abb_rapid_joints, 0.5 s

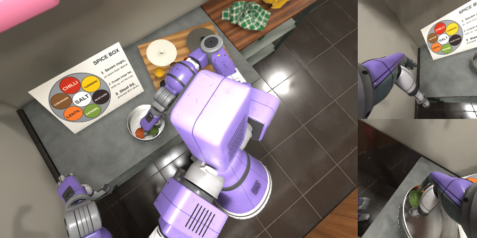R joints 99 44 -93 127 -113 47 -162, 350 6 84, -15 6 -99, 35 94 0, 35, tips 15 12 124, 15 79 126, 6 45 63, -10 43 56. L joints 48 83 15 134 84 -93 42, 391 317 325, 0 0 -100, -100 0 0, 96, tips 15 12 123, 21 -106 124, 4 -106 125, -13 -107 122. Torso joints 408. Base. Camera 180 131 1060, 9 -24 -97, -84 -54 5
T_ROB_R: MoveAbsJ [98.7,44.4,-93.0,127.3,-113.4,47.4,-161.6], vmax, fine, tool0;
T_ROB_R: g_MoveTo 34.6;
T_ROB_R: Set_thumb [14.8,12.2,124.4];
T_ROB_R: Set_index [15.0,78.8,125.6];
T_ROB_R: Set_middle [6.1,44.9,62.9];
T_ROB_R: Set_ring [-10.3,43.4,55.6];
T_ROB_L: MoveAbsJ [47.6,83.4,15.0,134.1,83.6,-92.5,42.1], vmax, fine, tool0;
T_ROB_L: g_MoveTo 96.0;
T_ROB_L: Set_thumb [15.0,12.0,123.1];
T_ROB_L: Set_index [21.1,-105.7,124.2];
T_ROB_L: Set_middle [4.0,-106.2,125.3];
T_ROB_L: Set_ring [-12.6,-106.9,121.5];
Set_torso [407.7];
Set_base [0.0,0.0,0.0];

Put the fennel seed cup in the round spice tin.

T_ROB_R: MoveAbsJ [97.4,43.7,-93.9,125.5,-113.6,46.1,-163.9], vmax, fine, tool0;
T_ROB_R: g_MoveTo 19.5;
T_ROB_R: Set_thumb [16.0,23.6,123.5];
T_ROB_R: Set_index [15.9,67.9,124.5];
T_ROB_R: Set_middle [6.1,45.0,62.9];
